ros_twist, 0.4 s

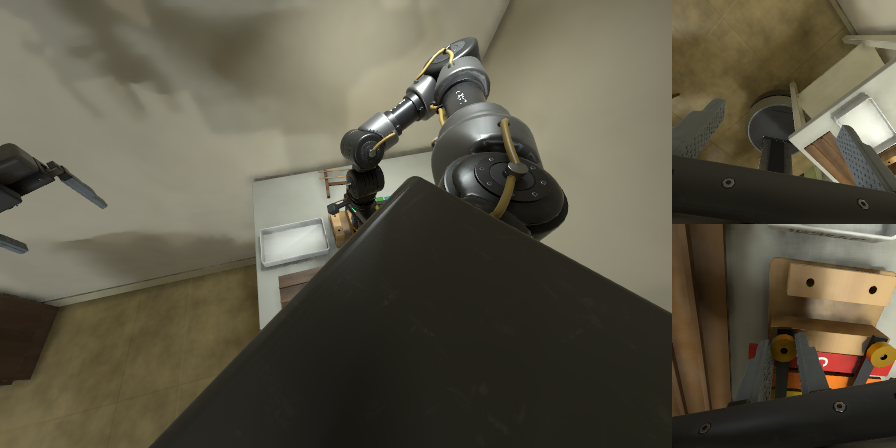R 295 -386 85, 0 0 -100, 96 -27 0, 23. L 590 102 373, 0 0 -100, 0 -100 0, 110. Base. Head -49 57. Camera 96 -53 694, 36 -41 -84, -75 -66 0

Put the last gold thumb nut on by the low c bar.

right_twist: {linear: {x: 0.000, y: 0.000, z: -0.005}, angular: {x: 0.00, y: 0.00, z: 0.00}}
right_gripper: {position: 0.018}
left_twist: {linear: {x: 0.000, y: 0.000, z: 0.000}, angular: {x: 0.00, y: 0.00, z: 0.00}}
left_gripper: {position: 0.110}
cmd_vel: {linear: {x: 0.000, y: 0.000}, angular: {z: 0.000}}
head: {pan: 0.00, tilt: 0.00}
